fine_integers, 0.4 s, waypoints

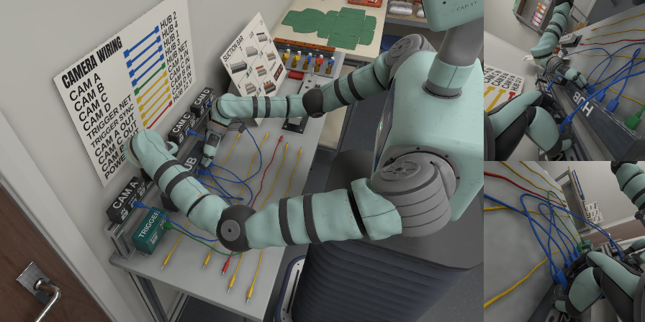R 556 -29 33, 33 11 -94, -13 99 7, 7, tips 16 25 91, 15 53 91, 5 37 59. L 603 104 142, 25 -4 -97, 4 100 -3, 3, tips 14 -28 91, 16 -49 92, 6 -38 53. Base. Camera 185 638 829, 24 -65 -72, -94 -34 0
55619,-2908,3293,-1642,27914,1272,681,1631,2549,9078,1471,5307,9147,547,3673,5902,60320,10378,14175,519,28868,-568,263,1400,-2785,9066,1590,-4856,9204,571,-3760,5281,0,0,0

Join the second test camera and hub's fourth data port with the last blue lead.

53344,-3023,3161,-338,27932,1011,1221,1452,2419,9074,1420,5648,9177,546,3694,6266,60404,10335,14129,542,28875,-564,0,1563,-4761,7764,1918,-2970,7786,572,-3762,5273,-16,-1,-1
